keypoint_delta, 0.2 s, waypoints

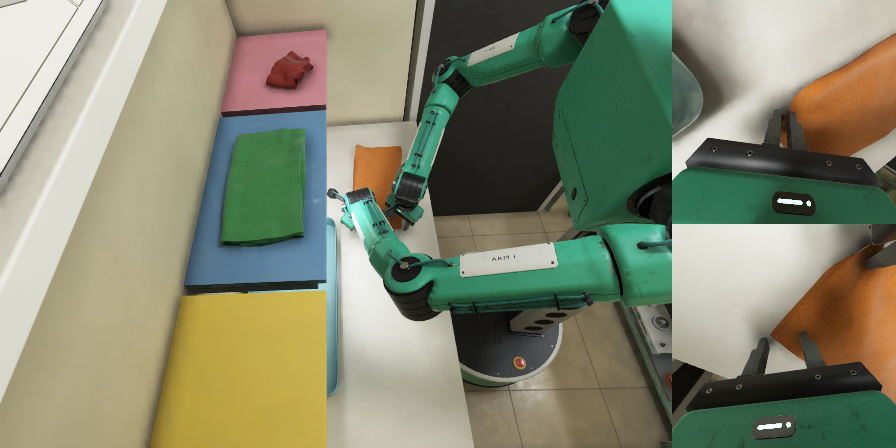R 131 1013 583, -6 100 6, -72 -8 69, 46. L -12 1005 597, -6 95 31, 67 -19 72, 10. Base. Camera 1027, -7 86 50, 100 8 0

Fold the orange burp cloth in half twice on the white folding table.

R500501500497501505503501499 L499503498496501496502499503 B500500500
